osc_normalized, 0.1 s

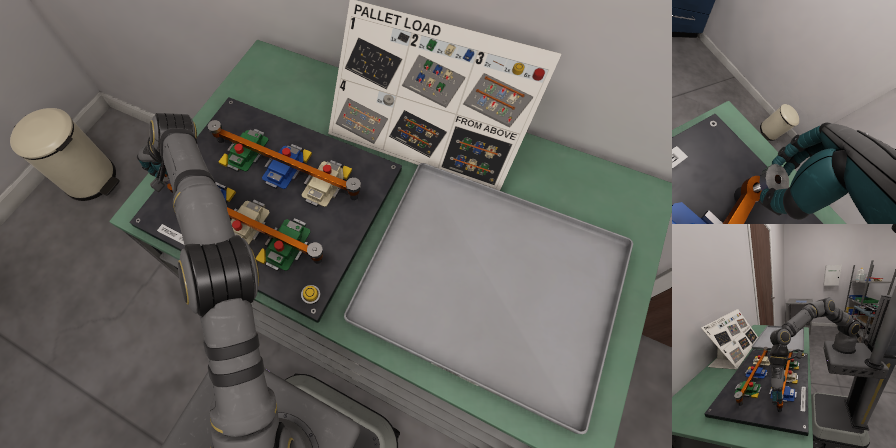R 410 482 102, 0 0 -100, 0 100 0, 23, tips 13 21 104, 20 57 105, 6 57 105. Base. Camera 162 -118 869, 36 26 -90, 47 -88 -7

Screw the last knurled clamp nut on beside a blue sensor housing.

[0.000, 0.001, -0.006, 0.000, 0.000, 0.000, 0.80, 0.000, 0.000, 0.000, 0.007, 0.004, -0.001, 0.000, 0.000, 0.000, 0.000, 0.000, 0.000]
